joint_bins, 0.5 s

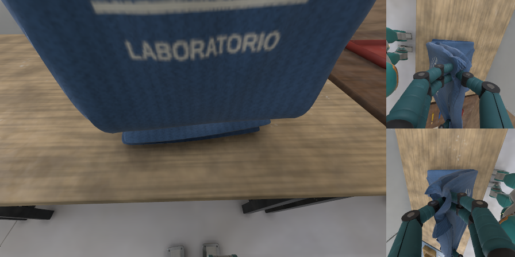R joints 116 68 -63 133 106 -92 -94, 329 -120 353, 37 4 -93, -92 -10 -38, 1, tips 0 -18 145, 12 2 145, -12 0 146. L joints 121 53 -65 128 -73 97 109, 308 64 353, 37 4 -93, 92 9 37, 1, tips 0 17 144, 12 -2 145, -12 -2 146. Torso joints 487. Base. Head -4 52. Camera 183 -5 217, 61 -4 -79, -7 -100 0

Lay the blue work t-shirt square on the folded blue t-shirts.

107 120 115 129 97 139 129 0 128 128 128 128 128 128 128 128 128 107 126 114 131 98 118 124 0 128 128 128 128 128 128 128 128 128 128 128 128 128 128 128
